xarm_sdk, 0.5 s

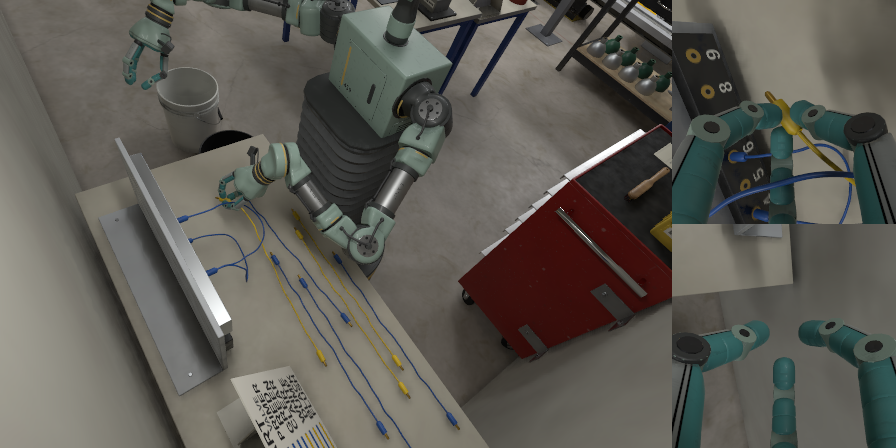R 614 -273 292, 58 26 -77, 74 -56 37, 26, tips 0 -21 147, 18 11 147, -18 11 146. L 528 39 120, 45 -36 -81, -89 -17 -42, 10, tips 0 14 147, 9 -5 146, -12 -9 147. Base. Camera 794 625 1018, -45 -35 -83, -80 56 20
right.set_servo_cartesian([613.5, -273.1, 292.1, 154.2, -31.2, 66.6])
right.set_gripper_position(157)
right.move_thumb(0.0, -21.1, 146.7)
right.move_index(18.1, 10.7, 146.6)
right.move_middle(-18.4, 10.7, 146.5)
left.set_servo_cartesian([528.0, 39.1, 119.6, -152.6, -23.6, -91.2])
left.set_gripper_position(60)
left.move_thumb(0.0, 14.0, 147.2)
left.move_index(8.8, -5.2, 145.9)
left.move_middle(-11.9, -9.0, 147.4)
base.move(0.0, 0.0, 0.0)

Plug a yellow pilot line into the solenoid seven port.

right.set_servo_cartesian([613.5, -273.2, 292.0, 154.2, -31.2, 66.6])
right.set_gripper_position(159)
right.move_thumb(0.0, -21.2, 146.7)
right.move_index(18.6, 10.6, 146.2)
right.move_middle(-19.1, 11.0, 146.8)
left.set_servo_cartesian([565.2, 38.1, 110.0, -143.8, -21.8, -71.4])
left.set_gripper_position(41)
left.move_thumb(0.0, 11.8, 146.1)
left.move_index(8.7, -5.1, 146.0)
left.move_middle(-10.9, -6.0, 146.4)
base.move(0.0, -0.2, 0.0)
